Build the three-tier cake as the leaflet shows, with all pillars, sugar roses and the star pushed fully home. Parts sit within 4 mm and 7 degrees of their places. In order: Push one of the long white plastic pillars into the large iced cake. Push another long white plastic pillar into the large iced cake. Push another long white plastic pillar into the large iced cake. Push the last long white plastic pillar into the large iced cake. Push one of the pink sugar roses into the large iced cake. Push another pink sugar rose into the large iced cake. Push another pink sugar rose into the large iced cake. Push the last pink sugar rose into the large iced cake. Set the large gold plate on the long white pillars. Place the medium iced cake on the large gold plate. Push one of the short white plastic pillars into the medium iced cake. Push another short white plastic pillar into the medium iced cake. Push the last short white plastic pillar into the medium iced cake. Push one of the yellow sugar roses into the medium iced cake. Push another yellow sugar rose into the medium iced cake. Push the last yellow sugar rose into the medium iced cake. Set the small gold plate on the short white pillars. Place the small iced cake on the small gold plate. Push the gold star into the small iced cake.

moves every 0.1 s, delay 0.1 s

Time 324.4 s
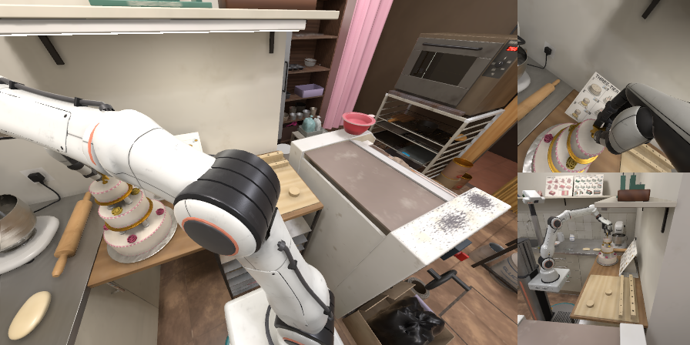C541 R378586347498600504463496593002t522551677i534575678m509574678r486561579l469560573e493540282

R501501499
hold
hold
R502500499t500507498m500497498
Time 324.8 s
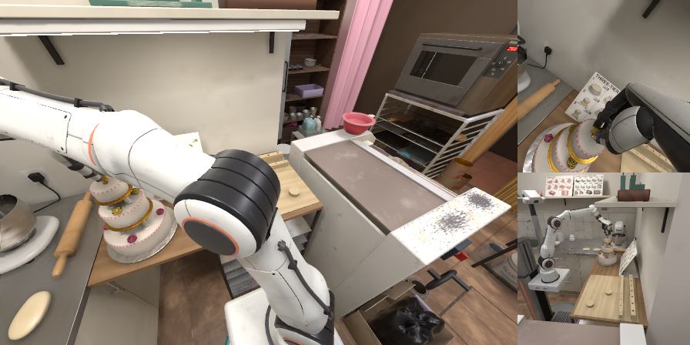C541 R378586347498600504463496593002t522551677i534575678m509574678r486561579l469560573e493540282

Rt500503499i500498499m500499499
Rt500499500i500501500m500501500
Rt500499500
Rt500498500i500502500m500502500
Rt500498500i500503500m500502500
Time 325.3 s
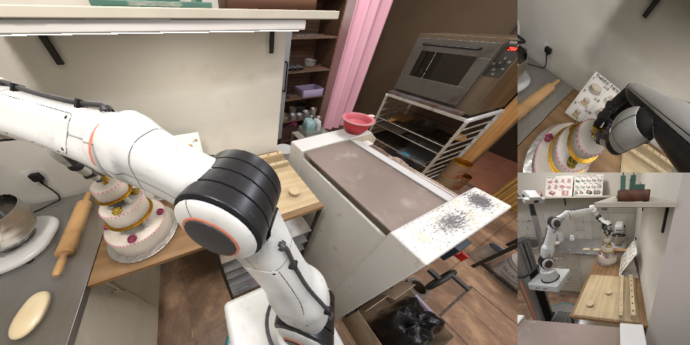C541 R378586347498600504463496593005t521550677i534576678m509576678r486561579l469560573e493540282

Rt500496500i500505500m500505500r500500501l500500501
Rt500491500i500513500m500512500r500499502l500500504
Rt500491500i500513500m500513500r500497509l501497507
Rt500495500r500498505l502495506
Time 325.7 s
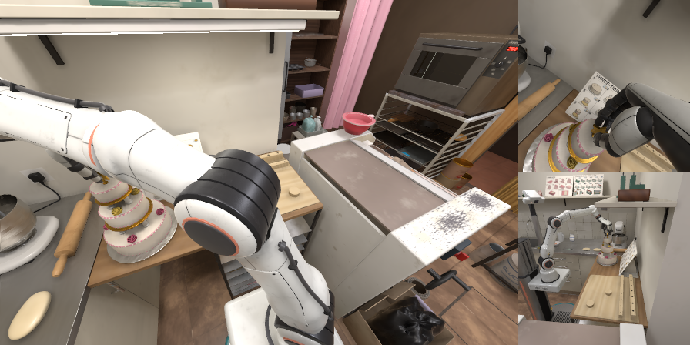C541 R378586347498600504463496593021t521543677i534585678m509585678r486560581l468559575e493540282

Rt500500499m500504500r500498509l501497506
Rt500501500r500499507l501498504
Rt500501500l501500503
R501494500l501500502
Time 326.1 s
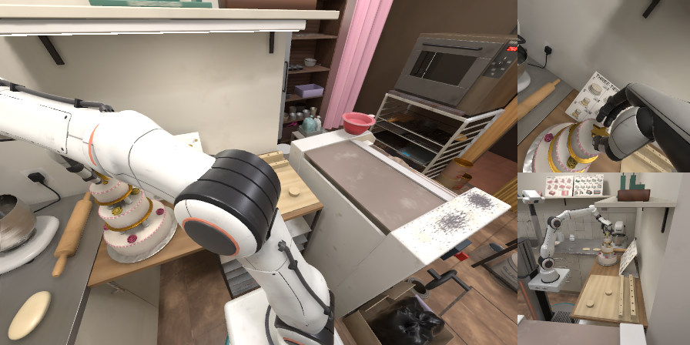C541 R378586347498600504463496593030t521541676i534592678m509591678r486557592l470555583e493540282

R501488500r500500501
R502479500
R504471499
R513467497
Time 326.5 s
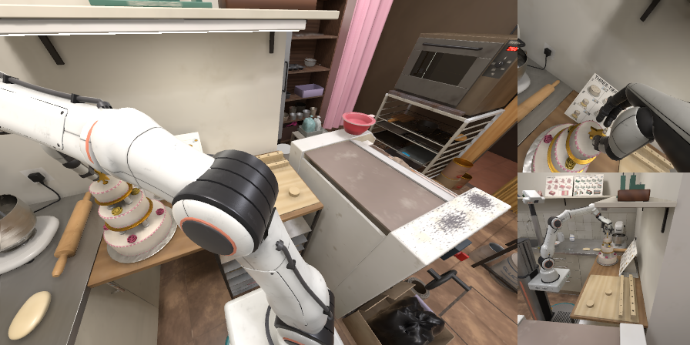C541 R378580347498600504463496593029t521541676i534592678m509592678r486557594l470555584e492541283

R525468495
R536473492
R543481488
R545491487
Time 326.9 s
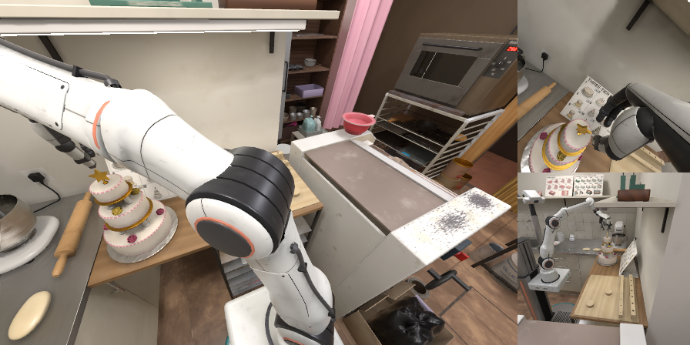C541 R389568345498600504463495593029t521541676i534592678m509592678r486557594l470555584e504536279

R546497487
R544503488
R538506491
R529511494
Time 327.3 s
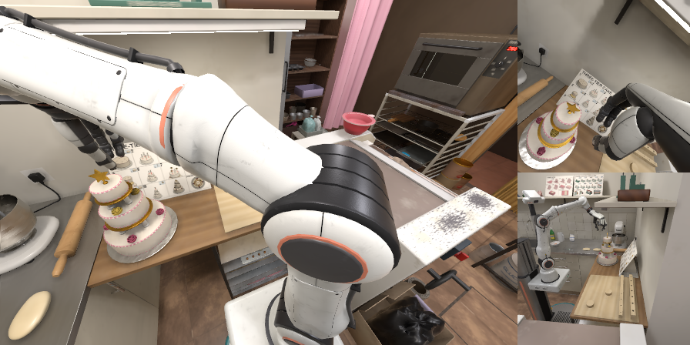C541 R408567340497600504463495593029t521541676i534592678m509592678r486557594l470555584e523532272

R520513497
R511513499
R505510500
R502506500
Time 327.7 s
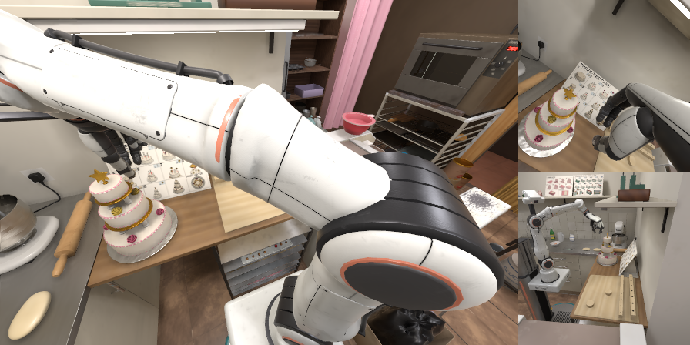C541 R415573338498600504462495593029t521541676i534592678m509592678r486557594l470555584e528532270

hold
hold
hold
R502499500
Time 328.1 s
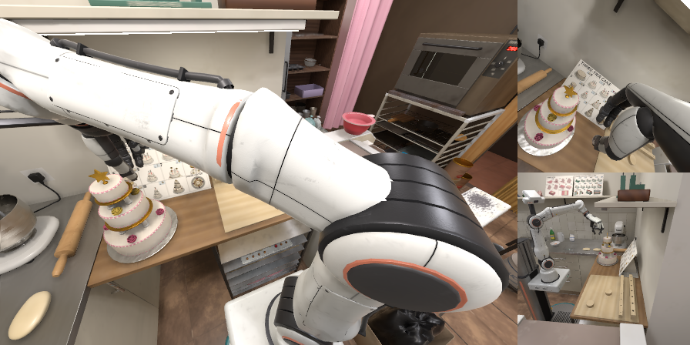C541 R415574338498600504463496593029t521541676i534592678m509592678r486557594l470555584e528532270

hold
hold
hold
hold
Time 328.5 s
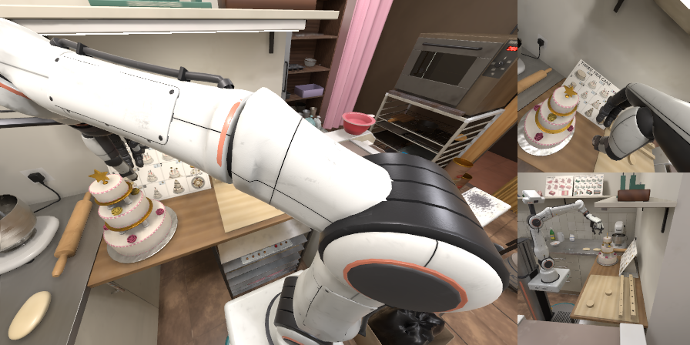C541 R415574338498600504463496593029t521541676i534592678m509592678r486557594l470555584e528532270

hold
hold
hold
hold
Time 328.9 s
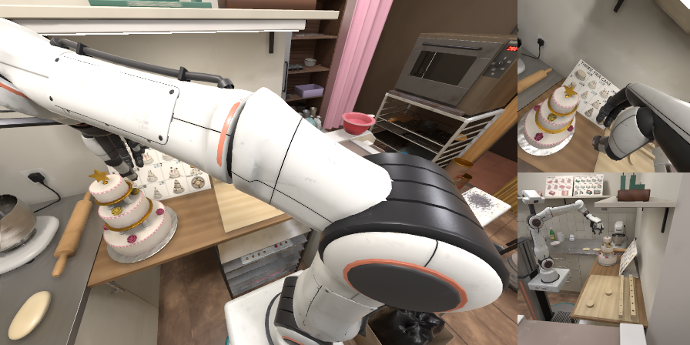C541 R415574338498600504463496593029t521541676i534592678m509592678r486557594l470555584e528532270

done
